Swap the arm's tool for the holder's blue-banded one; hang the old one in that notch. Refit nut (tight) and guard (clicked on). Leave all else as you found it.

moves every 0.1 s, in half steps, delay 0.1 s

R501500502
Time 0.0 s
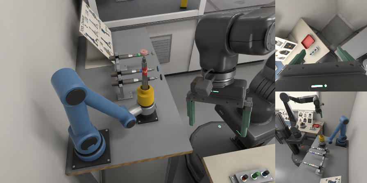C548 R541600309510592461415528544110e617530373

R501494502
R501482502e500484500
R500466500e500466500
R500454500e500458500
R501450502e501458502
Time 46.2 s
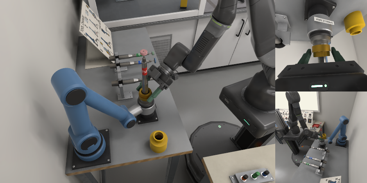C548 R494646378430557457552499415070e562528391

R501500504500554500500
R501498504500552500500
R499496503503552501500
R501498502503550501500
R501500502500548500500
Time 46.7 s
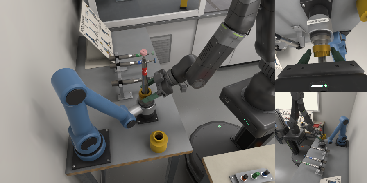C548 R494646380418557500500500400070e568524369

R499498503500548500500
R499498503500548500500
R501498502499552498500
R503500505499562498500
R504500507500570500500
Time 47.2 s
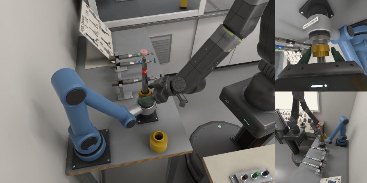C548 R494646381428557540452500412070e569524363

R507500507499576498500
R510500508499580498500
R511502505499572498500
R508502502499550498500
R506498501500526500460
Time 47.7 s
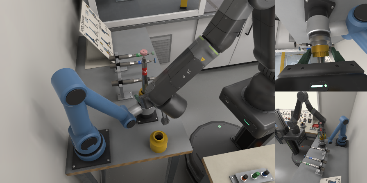C548 R495646382467558575409500459070e559532359

R504498502501510502460
R503500501500502500460
hold
R501498502498500501460
R500498500499500503490
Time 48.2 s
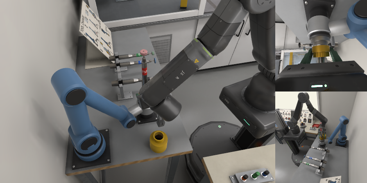C548 R496646382470558576407500463058e559532359

R500498500499500503490
R500498500499500503490
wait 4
R497498499499480503500
R494498499499458503500
R492496498499438503500
R491496497499424503500
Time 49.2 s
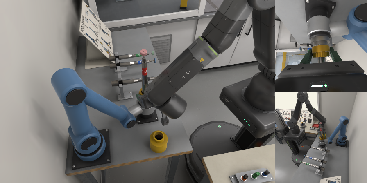C548 R495646382455557568417500445059e563528360

R491496494499424503500
R494496495499430503500
R494496495500438500500
R497496495500446500500
R498496497501452502500
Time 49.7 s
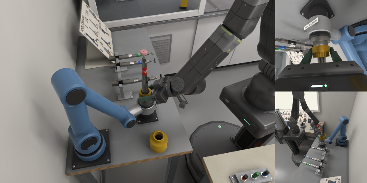C548 R494646380422558525469500405058e570523365

R498496497501456502500
R498496497501456502500
R498496497501454502500
R497496495501452502500
R498496494501452502500
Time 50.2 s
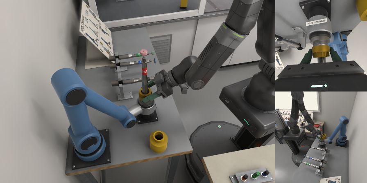C548 R494646379419558488514500401058e566525374

R498496494499450503500
R498496494499446503500
R500496493499444503500
R502496492499442503500
R502494492499438503500
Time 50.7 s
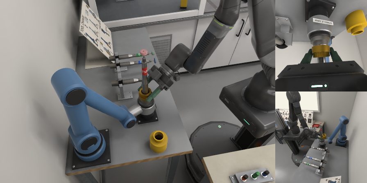C548 R494646378433558454556500417058e562527391

R504494492498432504500
R505494494498426504500
R505494494498422504500
R507496496499420503500
R508496497498432501500
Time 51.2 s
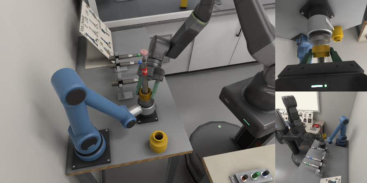C548 R496646376476558422596500470058e557536409

R506496498498452501515
R503496498498472501512
R502496499
hold
hold
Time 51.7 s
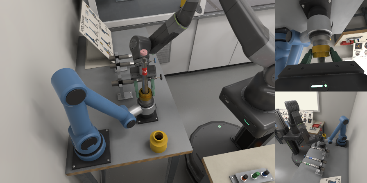C548 R497646376509558419599500510060e551543411

hold
hold
R499498498498516501500
R499498498498536501500
R496496498500558500500
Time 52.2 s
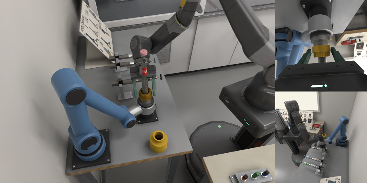C548 R496646376504557418600500505070e551543412

R493496497500576500500
R494498499500580500500
R495500503500576500500
R496500505502572499500
R498500504502566499500
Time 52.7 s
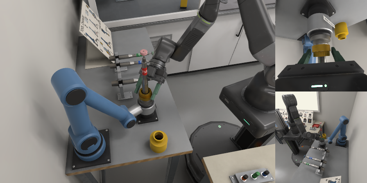C548 R494646377453556432582500443070e560532404

R499500503503562501500
R498500504501560502500
R499498503500558500500
R499498503502554499500
R499500503503552501500
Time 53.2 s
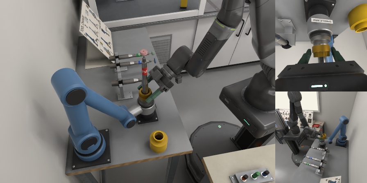C548 R493646378424557469537499407070e563526382

R499498503501550502500
R499498503500548500500
R501498504500548500500
R501498502500548500500
R501498502500548500500
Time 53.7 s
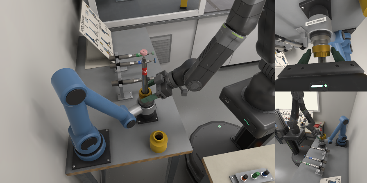C548 R494646380418557507491499400070e568524367

R499498503499550498500
R502500506499560498500
R504500507499570498500
R507500507499576498500
R510500508499580498500
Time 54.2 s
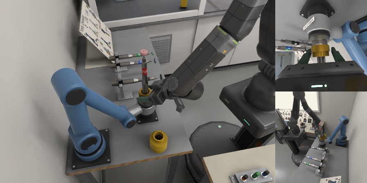C548 R494646381437557553436499423070e566526361

R511502505499572498500
R508502502499552498500
R506500501500530500460
R506498501500512500460
R503498501500502500460
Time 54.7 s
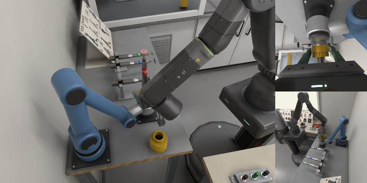C548 R495646382469558576407500462070e559532359

hold
R500498500501500502460
R500498500501500502490
R500498500500500500490
R500498500498498501490
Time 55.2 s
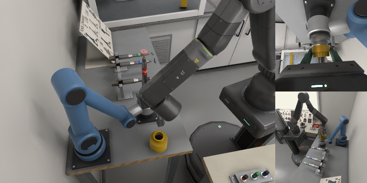C548 R496646382470557576407500464059e559532359

hold
hold
hold
hold
R497498499501480502500
R494498499501458502500
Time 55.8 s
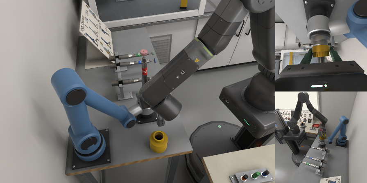C548 R496646382466557574409500458059e560531359

R492498498499438503500
R491498497499426503500
R492498496498424501500
R494498495500430500500
R494498495500438500500
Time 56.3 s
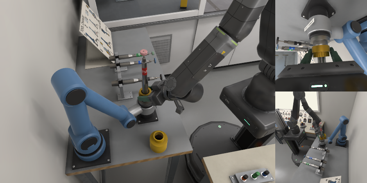C548 R494646381427557538454500411058e569524364

R497498495500446500500
R497498495501452502500
R498496497501454502500
R498496497501454502500
R498496497501454502500
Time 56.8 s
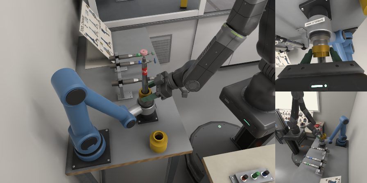C548 R494646379418557499501499400058e568524369

R497496495501454502500
R497496495501452502500
R498496494501450502500
R498496494499448503500
R500496493501444504500
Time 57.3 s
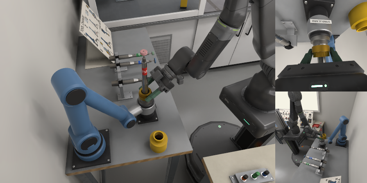C548 R494646378426558466542499409058e564526382

R499496491499440503500
R500496490499438503500
R502496492498432504500
R505496494499426503500
R505496494499422503500
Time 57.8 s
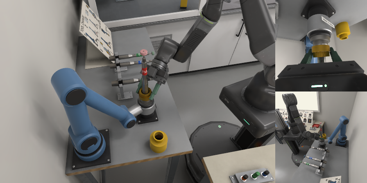C548 R495646376459558429586500450058e560531403

R507496496499422503500
R508498497498434501500
R506498498498450501514
R504498499498470501512
R502498499
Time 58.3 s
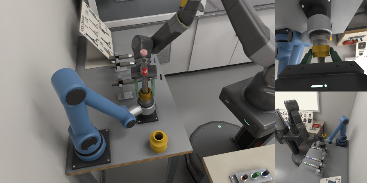C548 R497646376507558419600500508058e552542411

hold
hold
hold
R501496497498502501500
R499496498498516501500
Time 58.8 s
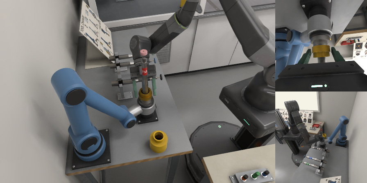C548 R497646376508557418600500509070e551543411

R497498499500536500500
R496498498500558500500
R494496499498574501500
R496496501500580500500
R494498502500576500500
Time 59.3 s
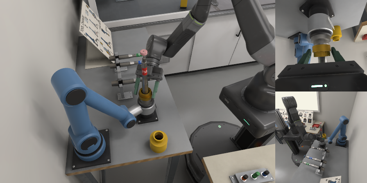C548 R495645376463556426589500455070e559534407

R497500502501572502500
R498502504502566499500
R498500504502562499500
R498498504503560501500
R499500503502558499500
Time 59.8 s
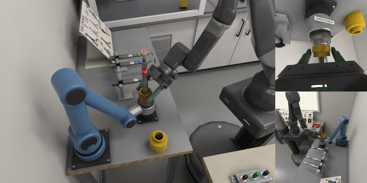C548 R494646378428557461547500412070e563527386

R499500503500554500500
R501498504501552502500
R501498504503550501500
R499498503500548500500
R501498502500548500500
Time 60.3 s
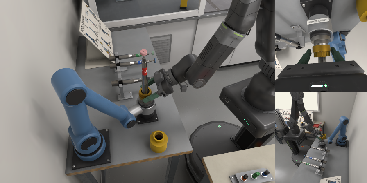C548 R494646380418557499501500400070e568524369

R501498502500548500500
R500498500500548500500
R499498503500548500500
R502500506499556498500
R506500508499568498500
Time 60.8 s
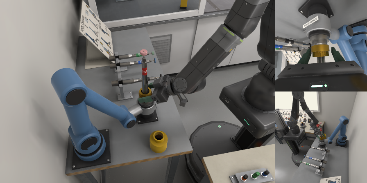C548 R494646381426556537454499411070e569524364

R507500507499576498500
R509500506499580498500
R511500505499574498500
R508502502499554498500
R507500503500532500460
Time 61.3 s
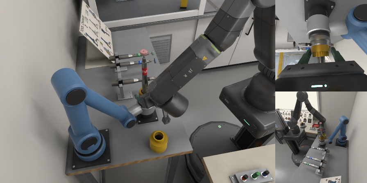C548 R495646382462558573411500454070e562530359

R504498502500514500460
R503498501500504500460
R503500501500500500460
R500500500499498503490
R500500500499500503490
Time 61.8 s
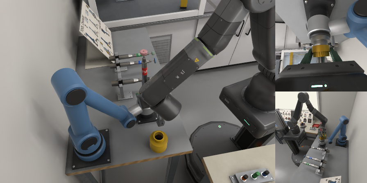C548 R496646382470557576407500463058e559532359

R500500500500500500490
hold
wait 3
R497500499500480500500
R494498499500456500500
R492498498499436503500
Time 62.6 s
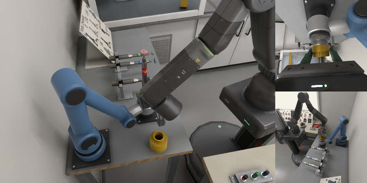C548 R496646382466557575409500459058e560531359

R491498497499424503500
R491498494500424500500
R494498495500430500500
R496498493500438500500
R497498495500448500500
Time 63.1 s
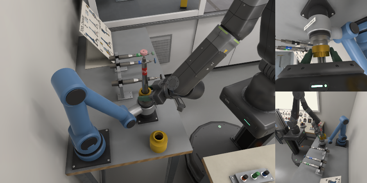C548 R494646381425557533460500408058e570523365

R498498497501452502500
R498498497501454502500
R498498497501456502500
R499498496501456502500
R499498496501452502500
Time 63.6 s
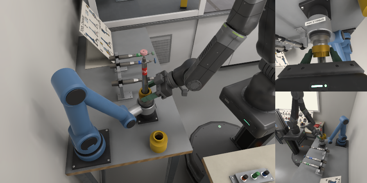C548 R494646379418557499500499400058e568524369

R499498496501450502500
R498498494501450502500
R500498493501448502500
R500496493501444502500
R502496492501440502500
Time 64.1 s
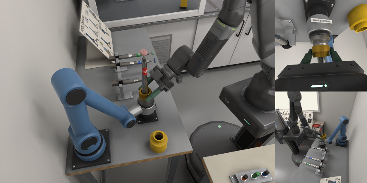C548 R494646378430558458551499414058e563527390

R503496493499438503500
R504496492498432504500
R505496494498426504500
R507496496499422503500
R507496496499420503500
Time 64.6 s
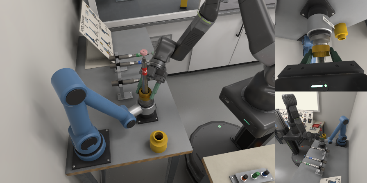C548 R495646376470558424593500463058e558536409

R508498497498432501500
R506498498498450501514
R504498499498472501512
R502498499
hold
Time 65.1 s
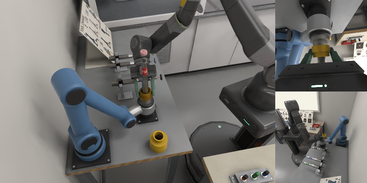C548 R497646376508558419600499509058e551543411

hold
hold
hold
R499498498498516501500
R497498499498536501500
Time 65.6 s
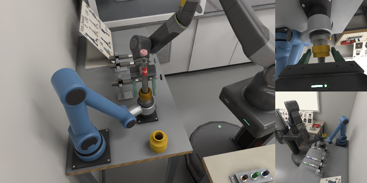C548 R496646376504557418600500505070e551543412

R496496498501558502500
R493496497501576502500
R494498499500580500500
R495498503500576500500
R496500505500572500500
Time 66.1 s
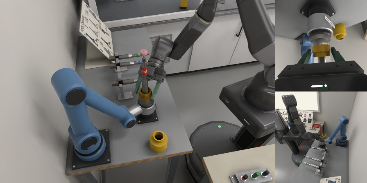C548 R494645377453556432582500443070e560531403

R498500504502566499500
R498500504502562499500
R498498504500560500500
R499500503501558502500
R499500503503554501500
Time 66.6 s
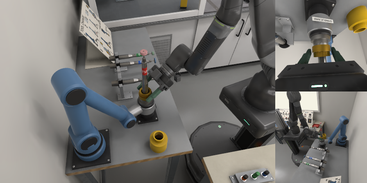C548 R493645378425557465542499409070e563526387

R499498503502552499500
R499496503500550500500
R501498502500548500500
R501498502500548500500
R501498502500548500500
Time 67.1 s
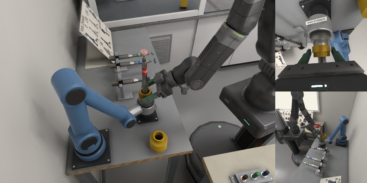C548 R494646380418557507491499400070e569523367

R501500502500546500500
R501500504500548500500
R502498506499558498500
R504498507499568498500
R506500505499574498500
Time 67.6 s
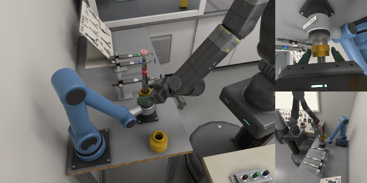C548 R494645381432557547443499418070e568524363

R507502507499580498500
R509502506499576498500
R509500503499554498500
R508498502500532500460
R506498501500514500460
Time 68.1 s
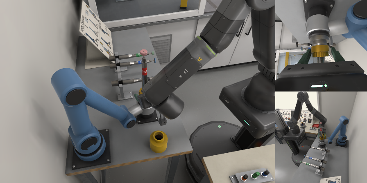C548 R495646382469558576408500462070e559532359

R503500501500504500460
R501500502500500500460
R500498500501498502490
R500498500501498502490
R500500500498500501490
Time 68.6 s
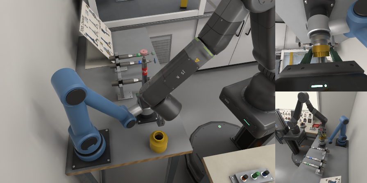C548 R496646382470557576407500463058e559532359

hold
hold
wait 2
R497498499500480500500
R494498499501458502500
R492498498499436503500
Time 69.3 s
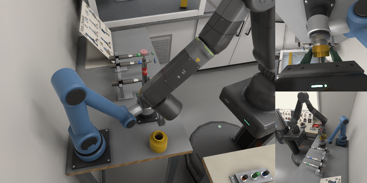C548 R496646382466558574409500458058e560531359

R491498497498424501500
R492498496498424501500
R494498495501430502500
R494498495501438502500
R497498495500446500500
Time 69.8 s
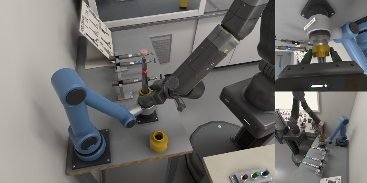C548 R494646381427557538454500411058e569524364

R497498495500452500500
R498498497501456502500
R498496497501456502500
R498496497501454502500
R497496495501454502500
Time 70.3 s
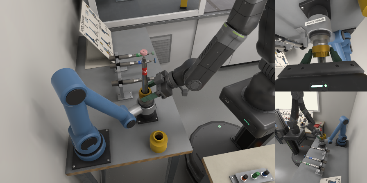C548 R494646379418558496505499400058e567524371

R497496495501454502500
R498496494501450502500
R498496494499448503500
R500496493499444503500
R502496492499442503500
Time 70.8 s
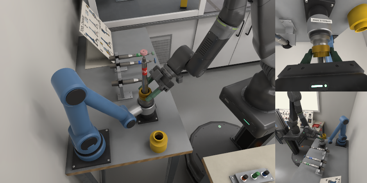C548 R494646378430558459550499414058e563527390

R502496492499438503500
R504496492499432503500
R505496494498428504500
R505496494498424504500
R508496494499420503500
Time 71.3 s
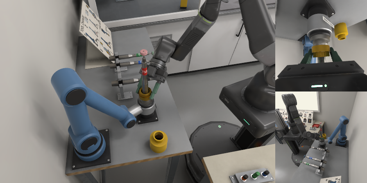C548 R495646376469557424592499461058e558535409

R508498497498430501500
R506498498498446501500
R504494499498468501500
R502488499498486501500
R502486499
